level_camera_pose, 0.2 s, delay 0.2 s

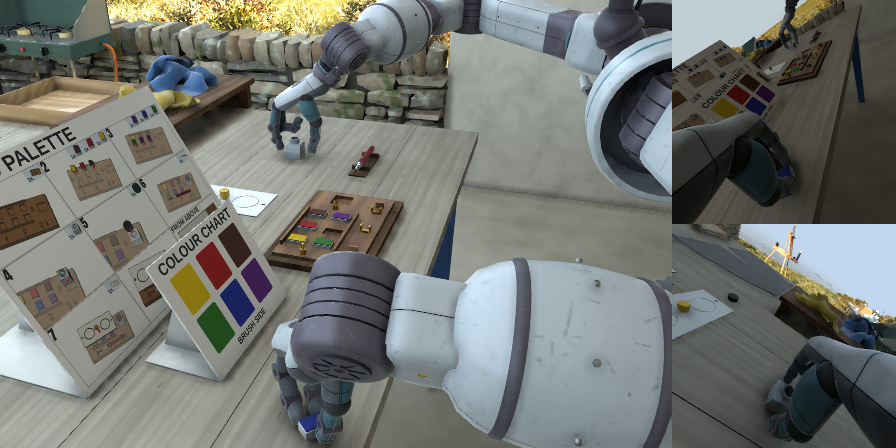R -97 508 1332, 0 100 0, -96 0 29, 37, tips 22 19 153, 22 97 155, 8 54 93. L -24 517 499, 0 100 0, 46 0 -89, 17, tips 22 -39 153, 30 -76 154, 5 -76 154. Base. Camera 540, 0 48 88, 100 1 0
R476627583500600500404500529037t500500500i500500500m500500500 L494629375500600500546500411017t500500500i500500500m500500500 B500500500

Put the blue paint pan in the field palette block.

R476627583500600500404500529036 L494621375500600500546500411002t501492498i500506498m500503499
